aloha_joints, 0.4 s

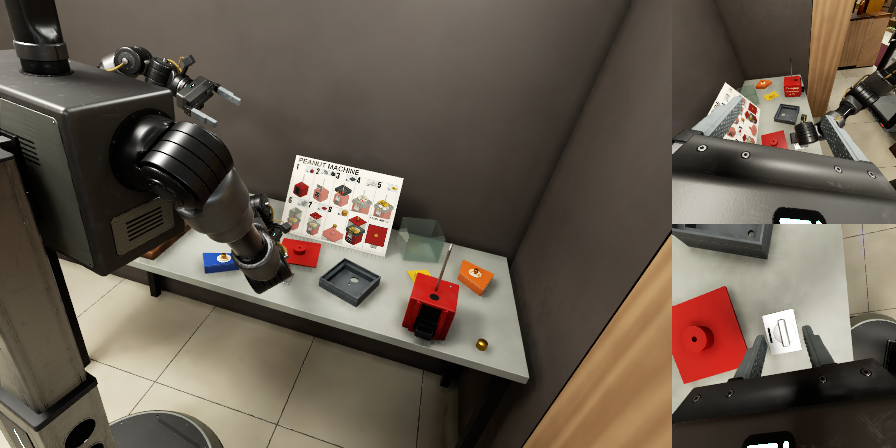R joints 30 5 -55 74 27 -104 95, 525 -145 59, 11 -39 -91, -96 -27 0, 50. L joints 65 42 -48 113 -50 10 -120, 536 71 499, 18 -93 -31, -95 -8 -31, 110. Torso joints 880. Base. Camera -322 -670 841, 79 33 -52, 45 -88 13
[1.138, 0.740, -0.834, 1.971, -0.866, 0.176, -2.102, 1.00, 0.522, 0.080, -0.964, 1.300, 0.465, -1.821, 1.657, 0.46, 0.880, 0.000, 0.000, 0.000]

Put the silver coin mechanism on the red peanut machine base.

[1.138, 0.740, -0.834, 1.972, -0.866, 0.175, -2.102, 1.00, 0.497, 0.055, -0.928, 1.198, 0.459, -1.716, 1.641, 0.33, 0.880, 0.000, 0.000, 0.000]
